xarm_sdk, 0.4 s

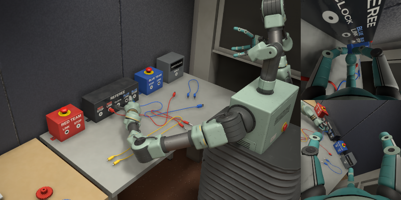R 347 -311 386, 83 56 -7, 55 -76 36, 142, tips 0 -82 147, 71 41 147, -71 41 147. L 711 93 54, 70 -70 -16, 29 7 96, 15, tips 0 12 140, 9 -11 146, 18 11 96. Base. Camera -407 1164 1027, 58 -63 -53, -73 -68 1
right.set_servo_cartesian([347.0, -310.8, 386.1, 101.3, -68.2, 113.7])
right.set_gripper_position(850)
right.move_thumb(0.0, -81.8, 146.7)
right.move_index(70.7, 40.8, 146.7)
right.move_middle(-70.7, 40.8, 146.7)
left.set_servo_cartesian([711.4, 93.1, 54.2, 99.6, 14.3, 47.3])
left.set_gripper_position(92)
left.move_thumb(0.0, 11.7, 139.6)
left.move_index(9.1, -11.3, 145.5)
left.move_middle(18.0, 10.5, 95.6)
base.move(0.0, 0.0, 0.0)

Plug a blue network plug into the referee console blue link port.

right.set_servo_cartesian([346.7, -310.7, 386.3, 101.3, -68.2, 113.7])
left.set_servo_cartesian([716.3, 93.9, 44.4, 99.6, 13.8, 47.5])
left.set_gripper_position(3)
left.move_thumb(0.0, 5.0, 135.4)
left.move_index(1.2, -0.2, 140.2)
left.move_middle(17.8, 10.5, 95.6)
base.move(-0.2, -0.2, 0.0)
